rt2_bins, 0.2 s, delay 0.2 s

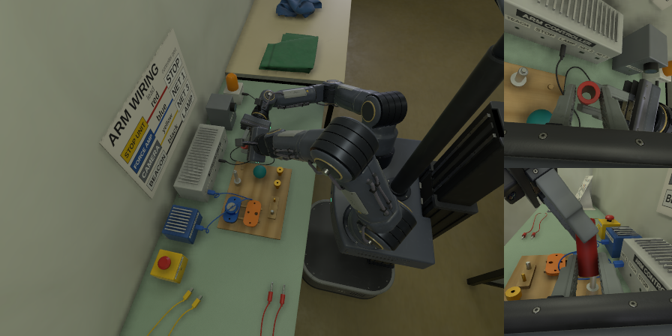R 512 -63 157, 15 98 -9, 98 -14 13, 24. L 507 -40 189, 60 -38 -70, 3 -87 50, 29. Base. Camera 288 509 982, 19 -49 -85, -97 -22 -8

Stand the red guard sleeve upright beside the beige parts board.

0 128 128 127 128 128 128 154 128 128 128 128 128 128 255 128 128 128
